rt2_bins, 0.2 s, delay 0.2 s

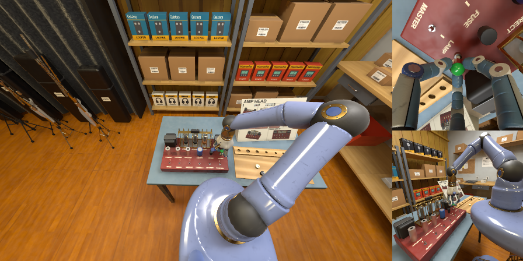R 399 -3 103, 0 0 -100, 99 17 0, 18, tips 0 -18 146, 15 9 146, -14 8 146. Base. Head 0 52. Camera 15 151 794, 61 0 -79, 0 -100 0

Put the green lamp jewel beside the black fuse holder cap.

0 128 128 128 128 128 128 249 128 128 128 128 128 128 128 128 128 128 128 128 128 128
